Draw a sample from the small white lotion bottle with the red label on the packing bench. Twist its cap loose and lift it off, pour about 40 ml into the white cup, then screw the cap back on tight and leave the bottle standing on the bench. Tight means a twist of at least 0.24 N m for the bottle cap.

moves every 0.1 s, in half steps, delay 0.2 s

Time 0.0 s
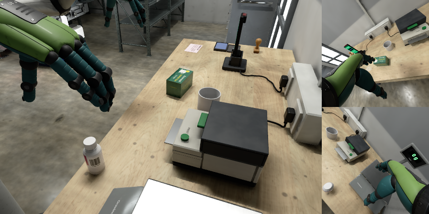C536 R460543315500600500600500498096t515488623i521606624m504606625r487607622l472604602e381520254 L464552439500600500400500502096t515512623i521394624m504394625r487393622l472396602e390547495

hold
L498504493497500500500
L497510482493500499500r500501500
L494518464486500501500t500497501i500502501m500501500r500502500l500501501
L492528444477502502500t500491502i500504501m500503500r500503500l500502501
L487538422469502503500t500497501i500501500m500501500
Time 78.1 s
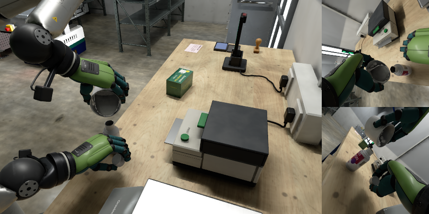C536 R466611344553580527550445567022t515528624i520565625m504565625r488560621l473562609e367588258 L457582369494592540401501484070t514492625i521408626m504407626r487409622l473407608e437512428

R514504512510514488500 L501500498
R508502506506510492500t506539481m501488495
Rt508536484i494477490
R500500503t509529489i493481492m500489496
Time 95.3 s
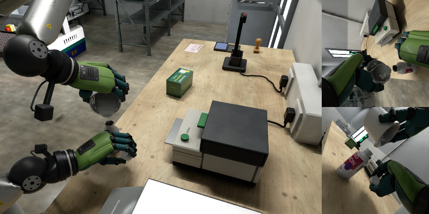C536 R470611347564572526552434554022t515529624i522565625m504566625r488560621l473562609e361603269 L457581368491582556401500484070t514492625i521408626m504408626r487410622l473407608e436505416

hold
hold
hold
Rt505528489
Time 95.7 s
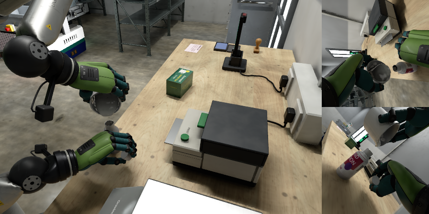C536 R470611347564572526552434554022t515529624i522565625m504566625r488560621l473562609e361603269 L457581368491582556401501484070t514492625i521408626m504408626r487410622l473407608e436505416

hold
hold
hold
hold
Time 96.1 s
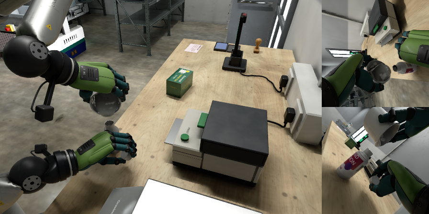C536 R470611347564572526552434554022t517529624i522565625m504565625r488560621l473562609e361603269 L457581368491582556401501484070t514492625i521408626m504408626r487410622l473407608e436505416

hold
hold
L500500497502500501500
hold
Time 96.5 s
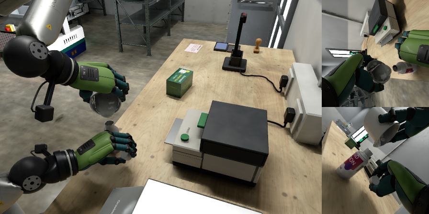C536 R470611347564572526552434554022t517529624i522565625m504565625r488560621l473562609e361603269 L457581368491582556401501484070t514492625i521408626m504408626r487410622l473407608e436505416

L500500500503500500500
hold
hold
hold
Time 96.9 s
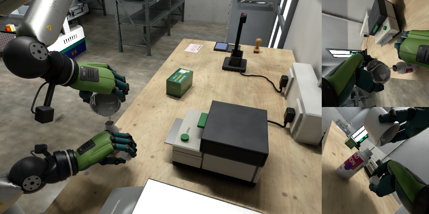C536 R470611347564572526552434554022t517529624i522565625m504565625r488560621l473562609e361603269 L457581368491581558401501484070t514492625i521408626m504408626r487410622l473407608e436506415

hold
hold
hold
hold
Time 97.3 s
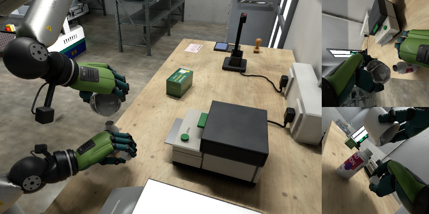C536 R470611347564572526552434554022t517529624i522565625m504565625r488560621l473562609e361603269 L457581368491581558401501484070t514492625i521408626m504408626r487410622l473407608e436506415

hold
Rt502528489i497478492
hold
hold
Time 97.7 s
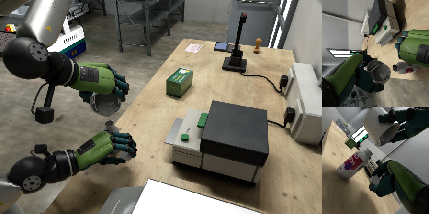C536 R470611347564572526552434554022t517529624i522565625m504565625r488560621l473562609e361603269 L457581368491581558401501484070t514492625i521408626m504408626r487410622l473407608e436506415

hold
hold
hold
hold
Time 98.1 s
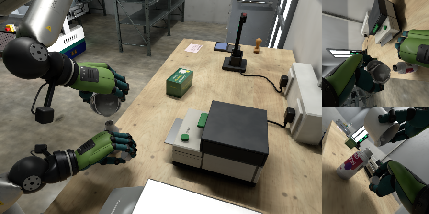C536 R470611347564572526552434554022t516529624i519565625m504565625r488560621l473562609e361603269 L457581368491581558401501484070t514492625i521408626m504408626r487410622l473407608e436506415

hold
hold
hold
Rt501528489i501479492
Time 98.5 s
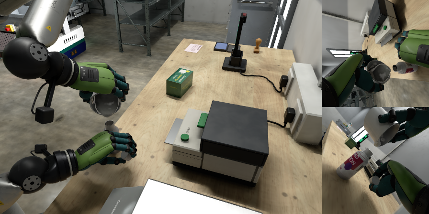C536 R470611347564572526552434554022t516529624i519565625m504565625r488560621l473562609e361603269 L457581368491581558401501484070t514492625i521408626m504408626r487410622l473407608e436506415

hold
hold
L501500496
L502502494
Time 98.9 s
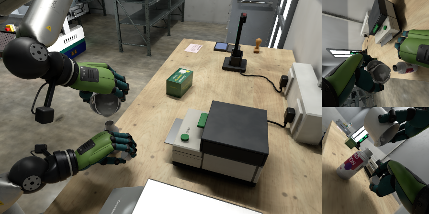C536 R470611347564572526552434554022t515529624i522565625m504566625r488560621l473562609e361603269 L457581368491581558401501484070t514492625i521408626m504408626r487410622l473407608e436506415

L501502493502500501500
L502502494
L501502496
Rt505527490i498479492
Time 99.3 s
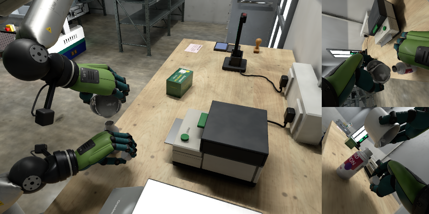C536 R470611347564572526552434554022t514529624i522565625m504566625r488560621l473562609e361603269 L457581367491581558401500484070t514492625i521408626m504408626r487410622l473407608e436506413

hold
hold
hold
hold
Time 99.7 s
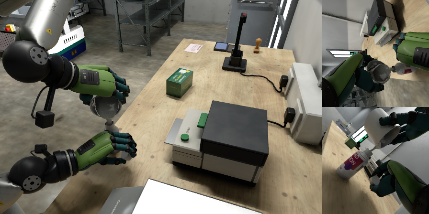C536 R470611347564572526552434554022t515529624i523565625m504566625r488560621l473562609e361603269 L457581367491581558401500484070t514492625i521408626m504408626r487410622l473407608e436506413

L500500500503500500500
hold
L501500498
Lt504459492m501509500r500503500
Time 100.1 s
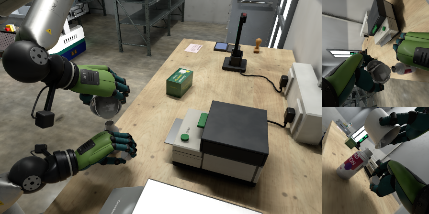C536 R470611347564572526552434554022t515529624i523565625m504566625r488560621l473562609e361603269 L458581367491580559401500484070t514492625i521408626m504408626r487410622l473407608e436506412

hold
hold
Rt505528490
hold
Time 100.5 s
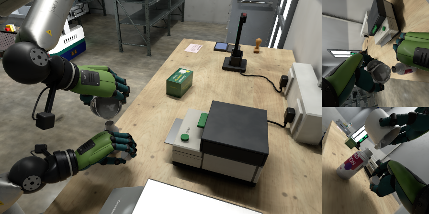C536 R470611347564572526552434554022t515529624i523565625m504566625r488560621l473562609e361603269 L458581367491580559401500484070t515492625i521408626m504408626r487410622l473407608e436506412

hold
L500498500502500501500
Lr501502500
L498500499503500500500
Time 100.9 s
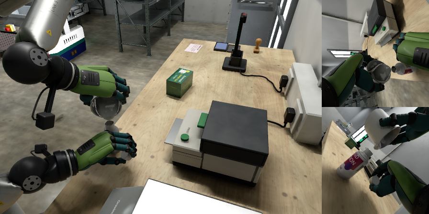C536 R470611347564572526552434554022t516529624i523565625m504566625r488560621l473562609e361603269 L458581367491580559401500484070t515492625i521408626m504408626r487410622l473407608e436506412

hold
hold
hold
hold
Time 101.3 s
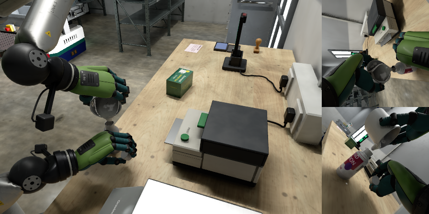C536 R470611347564572526552434554022t516529624i523565625m504566625r488560621l473562609e361603269 L457581367490579560401500484070t515492625i521408626m504408626r488409622l473407608e436506411

hold
L501498498t502460492m500509499r500503500
L501498498502500501500
hold
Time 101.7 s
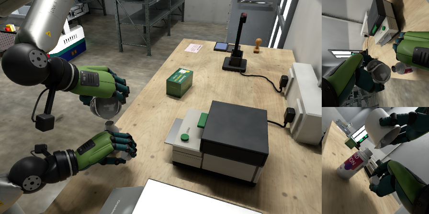C536 R470611347564572526552434554022t516529624i523565625m504566625r488560621l473562609e361603269 L458581367490579560401500484070t515492625i521408626m504408626r488409622l473407608e436506411

L501500498503500500500
Rt505528489i497478491
L500500500
hold
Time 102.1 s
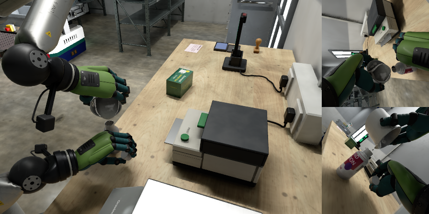C536 R470611347564572526552434554022t516529624i523565625m504566625r488560621l473562609e361603269 L458581366490578562401500484070t515493625i521408626m504408626r488410622l473407608e436506410

Ri499479492
hold
hold
hold
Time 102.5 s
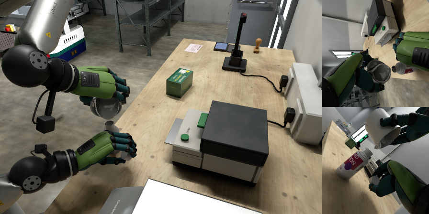C536 R470611347564572526552434554022t518528624i521565625m504565625r488560621l473562609e361603269 L458581366490578562401500484070t515493625i521408626m504408626r488410622l473407608e436507410

hold
L500498500502500501500
Rt502528489 Lt501460492r501502500
L501500498
